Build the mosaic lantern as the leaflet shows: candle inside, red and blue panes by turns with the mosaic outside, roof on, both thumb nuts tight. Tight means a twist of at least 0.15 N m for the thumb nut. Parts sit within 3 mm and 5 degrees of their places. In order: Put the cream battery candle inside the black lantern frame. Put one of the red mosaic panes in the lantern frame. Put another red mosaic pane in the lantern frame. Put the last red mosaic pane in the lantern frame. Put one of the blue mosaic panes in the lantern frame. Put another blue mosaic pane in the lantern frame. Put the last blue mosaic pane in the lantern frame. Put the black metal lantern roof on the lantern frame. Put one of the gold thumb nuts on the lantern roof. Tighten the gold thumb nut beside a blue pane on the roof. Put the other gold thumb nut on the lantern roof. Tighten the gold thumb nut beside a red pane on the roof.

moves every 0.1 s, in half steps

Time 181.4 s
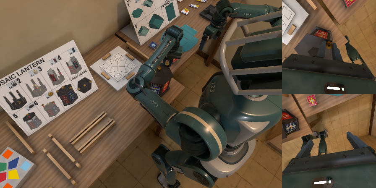C559 R598704450501600500575499567110e673659454 L549723429502600500599498486021e508688369

hold
hold
L500500500500500500494
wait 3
L500500500500514500500
L500500500500546500500
L500500500500570500500
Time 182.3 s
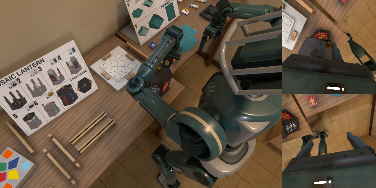C559 R598704450501600500575499567110e673659454 L549723428502600499593498464021e507687369

L500500500500578500500
L500500500500578500500
L500500500500578500500
L500500500500578500500
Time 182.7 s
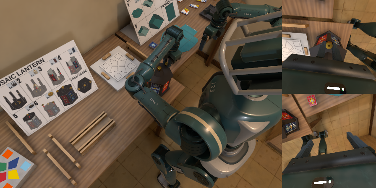C559 R598704450501600500575499567110e673659454 L547723428501600499556498417021e506684369

L500500500500576500500
L500500500500576500500
L500500502500578500500
L500500502500578500500
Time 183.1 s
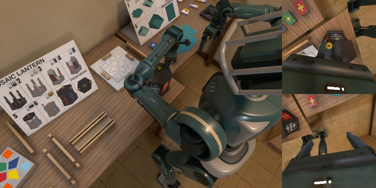C559 R598704450501600500575499567110e673659454 L546723428500600498500498400021e505682369

L500500500500578500500
L500500500500578500500
L500500500500578500500
L500500500500578500500
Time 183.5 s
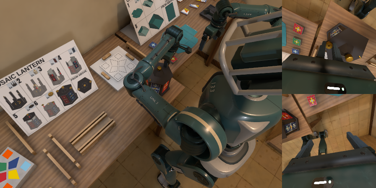C559 R598704450501600500575499567110e673659454 L545723428499600499444498417021e504680369

L500500500500576500500
L500500500500576500500
L500500500500578500500
L500500500500578500500
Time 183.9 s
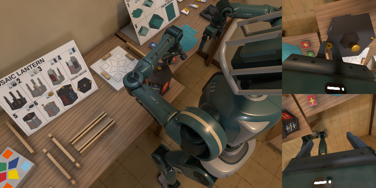C559 R598704450501600500575499567110e673659454 L544723430498600499407498463021e504679369

L500500500500578500500
L500500500500578500500
L500500500500562500500
L500500500500532500500
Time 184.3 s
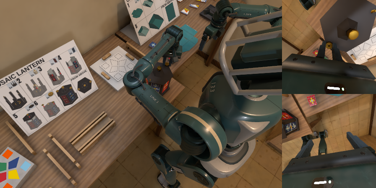C559 R598704450501600500575499567110e673659454 L544723431498600500401498512021e504677369

hold
hold
L500500500500500500514
L500500500500500500512
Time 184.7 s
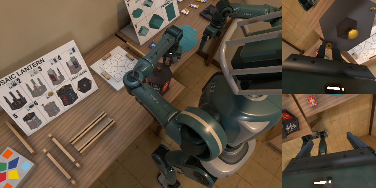C559 R598704450501600500575499567110e673659454 L544723431498600500401498514025e504677369

hold
hold
hold
hold
L500500500500478500500
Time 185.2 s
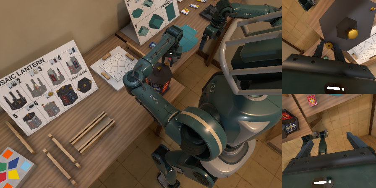C559 R598704450501600500575499567110e673659454 L544723431498600500401498514033e504677369

L500500500500430500500
L500500500500396500500
L502500500500384500500
L500500500500382500500
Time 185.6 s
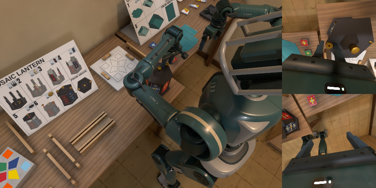C559 R598704450501600500575499567110e673659454 L544723429499600499421498438033e504680369

L500500500500384500500
L500500500500384500500
L500500500500384500500
L500500498500382500500
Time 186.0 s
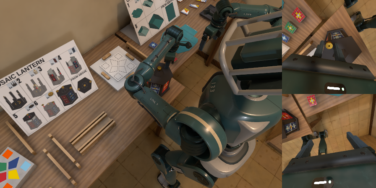C559 R598704450501600500575499567110e673659454 L546723428500600499499499400033e506684369

L500500498500382500500
L500500500500384500500
L500500502500384500500
L500502500500384500500
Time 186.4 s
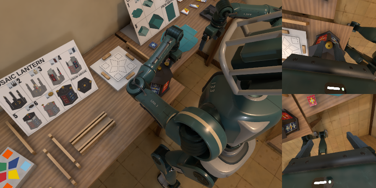C559 R598704450501600500575499567110e673659454 L548723428501600499570499428033e508688369

L500502500500382500500
L500500500500404500500
L500500500500452500500
hold
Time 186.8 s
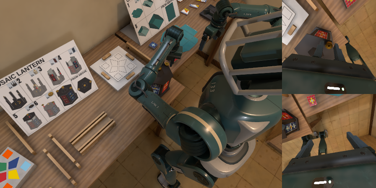C559 R598704450501600500575499567110e673659454 L549723429501600500599499487033e510692369

hold
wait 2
L498500500500500500494
hold
L500500500500500500494
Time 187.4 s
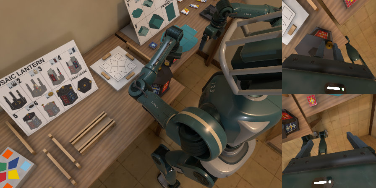C559 R598704450501600500575499567110e673659454 L549723429501600500599499487027e510692369

hold
L500500500500500500494
hold
hold
hold
L500500500500500500494
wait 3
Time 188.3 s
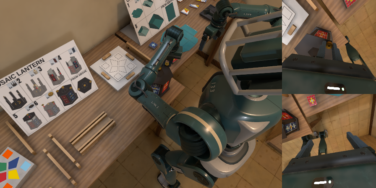C559 R598704450501600500575499567110e673659454 L549723429501600500599499486021e510692369

L500500500500516500500
L500500500500546500500
L500500500500568500500
L500500500500576500500
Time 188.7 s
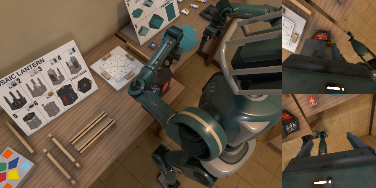C559 R598704450501600500575499567110e673659454 L549723428501600500590499457021e509691369

L498500500500578500500
L498500500500578500500
L500500500500578500500
L500500500500578500500
